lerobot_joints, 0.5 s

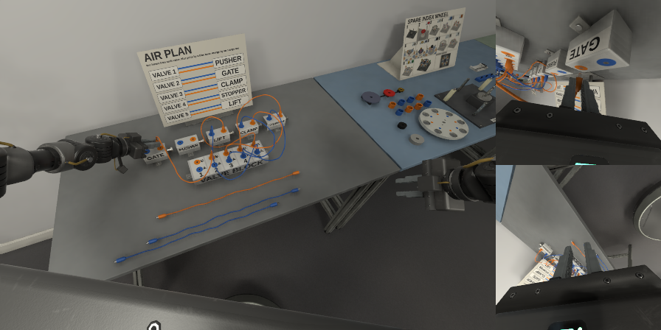R joints 62 71 -67 127 -63 -17 40, 471 -344 248, 41 28 -87, -89 -6 -45, 22. L joints 59 53 -105 61 7 17 79, 660 451 87, 70 -42 -58, 52 86 0, 11. Torso joints 882. Base. Camera 123 10 749, 59 8 -81, 14 -99 0
{"right_j1.pos": 62.2, "right_j2.pos": 71.0, "right_j3.pos": -66.5, "right_j4.pos": 126.7, "right_j5.pos": -63.2, "right_j6.pos": -17.4, "right_j7.pos": 40.0, "right_grip.pos": 20, "left_j1.pos": 59.2, "left_j2.pos": 53.3, "left_j3.pos": -104.9, "left_j4.pos": 61.1, "left_j5.pos": 7.1, "left_j6.pos": 17.2, "left_j7.pos": 79.5, "left_grip.pos": 10, "t1.pos": 882.1, "forward.pos": 0.0, "left.pos": 0.0, "turn_left.pos": 0.0}

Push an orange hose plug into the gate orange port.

{"right_j1.pos": 62.2, "right_j2.pos": 71.0, "right_j3.pos": -66.5, "right_j4.pos": 126.7, "right_j5.pos": -63.2, "right_j6.pos": -17.4, "right_j7.pos": 40.0, "right_grip.pos": 20, "left_j1.pos": 58.2, "left_j2.pos": 52.4, "left_j3.pos": -104.6, "left_j4.pos": 59.4, "left_j5.pos": 7.6, "left_j6.pos": 18.0, "left_j7.pos": 79.5, "left_grip.pos": 0, "t1.pos": 882.1, "forward.pos": 0.0, "left.pos": 0.0, "turn_left.pos": 0.0}
